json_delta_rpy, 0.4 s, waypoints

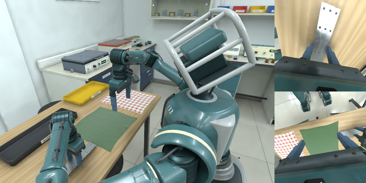R 356 6 200, 0 0 -100, 3 100 0, 110. L 458 241 22, 1 -2 -100, 100 -2 1, 44. Base. Camera 29 546 578, 37 -81 -46, -91 -42 0

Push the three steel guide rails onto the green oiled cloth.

{"right": {"position": {"x": 31.9, "y": -77.5, "z": -12.0}, "rotation": {"roll": 0.0, "pitch": -0.1, "yaw": -12.2}}, "left": {"position": {"x": 12.5, "y": -53.1, "z": 34.2}, "grip": 0.04}, "base": {"forward": 0.1, "left": 0.1, "turn_left": 0.0}}
